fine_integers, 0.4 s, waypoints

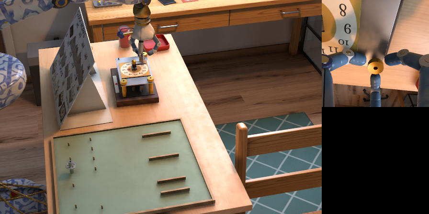R 683 149 86, 0 0 -100, 35 94 0, 33, tips 0 -25 133, 22 13 133, -21 12 132. Base. Camera 428 -1663 1183, 14 79 -59, 98 -19 -2
68300,14909,8625,5533,30912,-50,3316,0,-2471,13265,2158,1255,13260,-2079,1212,13202,0,0,0

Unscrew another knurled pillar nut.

68254,14887,8656,19337,24698,45,3321,0,-2465,13290,2122,1221,13255,-2079,1212,13302,-2,-3,0
